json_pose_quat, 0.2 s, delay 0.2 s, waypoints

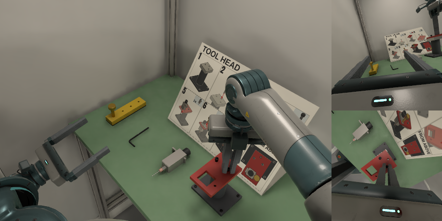R 527 -312 149, 0 0 -100, 55 -83 0, 9. L 421 87 99, 93 -28 23, -27 -96 -10, 128. Base. Camera 58 -461 788, 58 44 -69, 60 -80 0
{"right": {"position": [0.527, -0.312, 0.149], "rotation": [0.000, 0.958, 0.288, -0.002], "gripper": 0.009}, "left": {"position": [0.421, 0.087, 0.099], "rotation": [0.076, 0.608, -0.121, 0.781], "gripper": 0.128}, "base": [0.000, 0.000, 0.000]}

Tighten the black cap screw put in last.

{"right": {"position": [0.527, -0.312, 0.151], "rotation": [0.004, 0.974, -0.226, -0.003], "gripper": 0.000}, "left": {"rotation": [0.077, 0.608, -0.120, 0.781]}}
